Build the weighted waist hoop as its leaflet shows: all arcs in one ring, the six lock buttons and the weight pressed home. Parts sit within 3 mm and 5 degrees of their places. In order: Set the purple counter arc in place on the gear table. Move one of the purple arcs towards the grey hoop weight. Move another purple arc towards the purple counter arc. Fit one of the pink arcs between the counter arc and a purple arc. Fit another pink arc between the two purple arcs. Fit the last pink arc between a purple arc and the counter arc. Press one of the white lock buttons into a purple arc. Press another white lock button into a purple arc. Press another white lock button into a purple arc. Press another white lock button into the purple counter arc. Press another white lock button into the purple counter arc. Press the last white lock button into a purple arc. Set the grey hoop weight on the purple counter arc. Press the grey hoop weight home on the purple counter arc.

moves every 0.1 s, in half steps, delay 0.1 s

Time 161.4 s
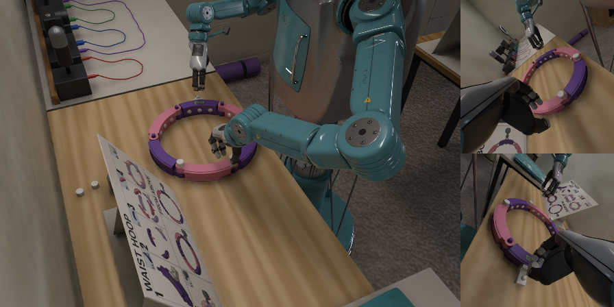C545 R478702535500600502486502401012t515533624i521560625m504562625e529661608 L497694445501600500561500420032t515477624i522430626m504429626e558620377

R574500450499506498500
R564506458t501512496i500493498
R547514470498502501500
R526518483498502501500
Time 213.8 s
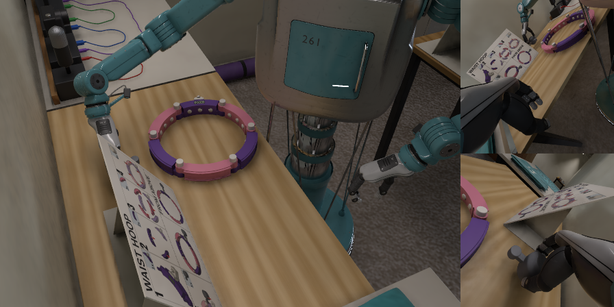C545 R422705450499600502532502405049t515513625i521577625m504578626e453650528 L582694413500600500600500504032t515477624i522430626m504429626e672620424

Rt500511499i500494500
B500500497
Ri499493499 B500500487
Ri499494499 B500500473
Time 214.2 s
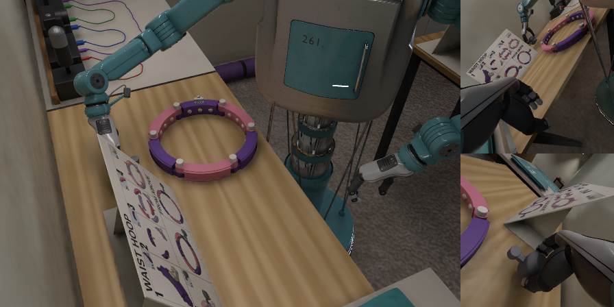C545 R422705451499600502531502405048t515513625i521577626m504578626e453650529 L581694413500600500600500504032t515477624i522430626m504429626e672620423

Rt501509499 B500500460
Ri500495499 B500500448
B500500439
B500500432
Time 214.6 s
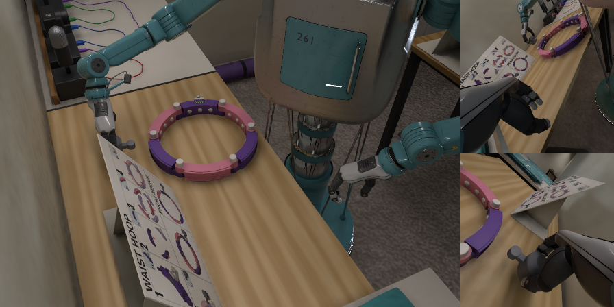C545 R415705471500600502518502402049t515513625i521577625m504578626e456650542 L568694412500600500600500490032t515477624i522430626m504429626e662620412

Rt500511499i500494499 B500500428
B500500427
B500500429
B500500433
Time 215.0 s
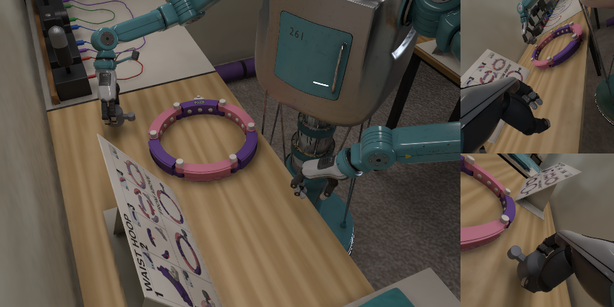C545 R410705506500600502496502400048t515513625i521577625m504578626e466650566 L547694415501600500595500469032t515477624i522430626m504429626e638620395

B500500440
B500500450
B500500461
B500500474
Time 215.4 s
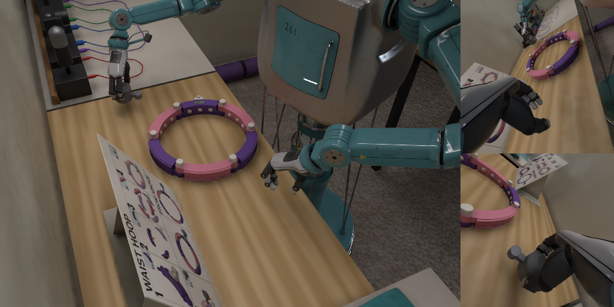C545 R412705534500600501479501402048t515513625i521577625m504578626e478650584 L531694420501600500588500453032t515477624i522430626m504429626e616620384

B500500489
hold
hold
hold
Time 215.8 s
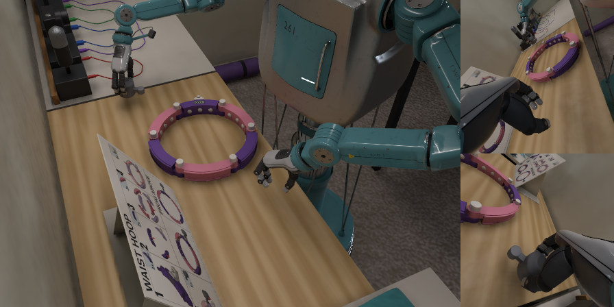C545 R413705539500600502476502403048t515513625i521577625m504578626e482650588 L528694422501600500587500450032t515477624i522430626m504429626e610620382

hold
R511500503500508500500
R523498507500516500500
R540500512500524500500
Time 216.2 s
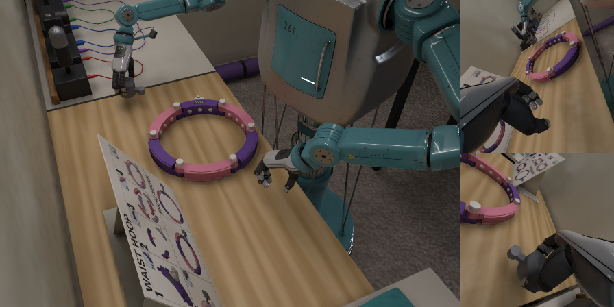C545 R415706539501600502472502404048t515513625i521577625m504578626e482650589 L528694422501600500587500450032t515477624i522430626m504429626e610620382

R549500515500532500500
R556500517497536499500
R556500515497536499500
R553502514500536500500
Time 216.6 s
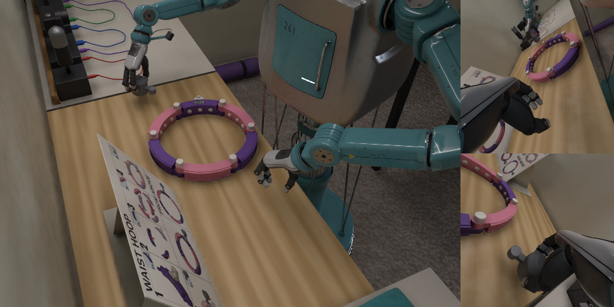C545 R425706543501600501451501413048t515513625i521577625m504578626e495651597 L528694422500600500587500450032t515477624i522430626m504429626e610620382

R553502514500536500500
R555502513497536499500
R558500515497536499500
R557502513500536500500
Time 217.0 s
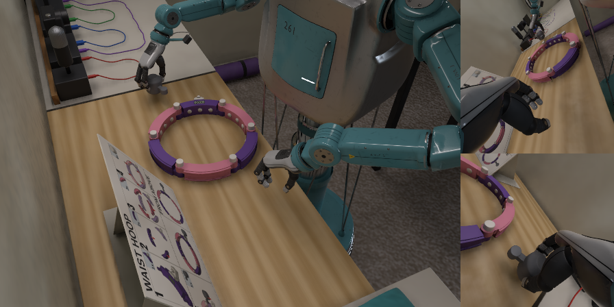C545 R437706545501600499430500429048t515513625i521577625m504578626e511654600 L528694422500600500587500450032t515477624i522430626m504429626e610620382

R555502513500536500500
R555504513500536500500
R556504515500536500500
R558504515500536500500
